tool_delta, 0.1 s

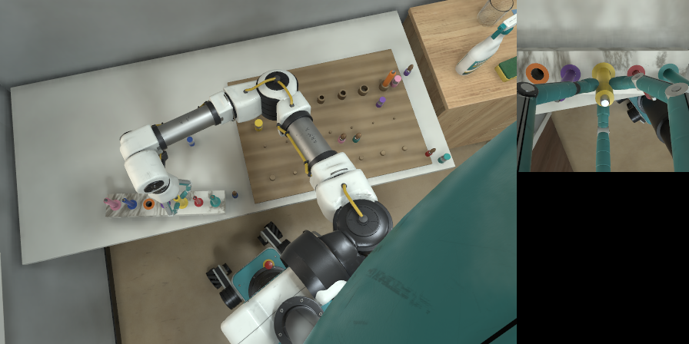R -242 1114 213, 2 100 -1, 88 -3 -47, 14, tips 0 -12 198, 13 8 198, -12 7 199. Base. Camera 1212, 0 97 26, 100 0 0

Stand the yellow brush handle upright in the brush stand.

R500500505500500500487t500513496i475487489m526489488 B500500500
